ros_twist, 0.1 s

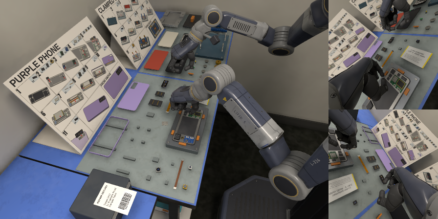R 531 -228 68, 0 0 -100, 84 55 0, 9, tips 17 30 107, 18 65 108, 7 43 74, -10 40 66, -21 39 60. L 467 -35 44, 0 0 -100, -91 41 0, 0, tips 18 -37 106, 19 -57 108, 6 -43 71, -10 -41 63, -22 -40 57. Base. Camera 346 537 636, 23 -67 -71, -95 -30 -3

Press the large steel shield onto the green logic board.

right_twist: {linear: {x: 0.000, y: 0.000, z: 0.000}, angular: {x: 0.00, y: 0.00, z: 0.00}}
right_gripper: {position: 0.010}
right_thumb: {thumb_x: 0.000, thumb_y: 0.000, thumb_z: 0.000}
right_index: {index_x: 0.000, index_y: 0.000, index_z: 0.000}
right_middle: {middle_x: 0.000, middle_y: 0.000, middle_z: 0.000}
right_ring: {ring_x: 0.000, ring_y: 0.000, ring_z: 0.000}
right_little: {little_x: 0.000, little_y: 0.000, little_z: 0.000}
left_twist: {linear: {x: 0.049, y: 0.025, z: 0.006}, angular: {x: -0.03, y: -0.02, z: -0.70}}
left_gripper: {position: 0.003}
left_thumb: {thumb_x: 0.000, thumb_y: 0.017, thumb_z: -0.002}
left_index: {index_x: -0.003, index_y: -0.009, index_z: -0.001}
left_middle: {middle_x: 0.000, middle_y: 0.000, middle_z: 0.000}
left_ring: {ring_x: 0.001, ring_y: 0.005, ring_z: 0.017}
left_little: {little_x: -0.002, little_y: 0.000, little_z: 0.014}
cmd_vel: {linear: {x: 0.000, y: 0.000}, angular: {z: 0.00}}
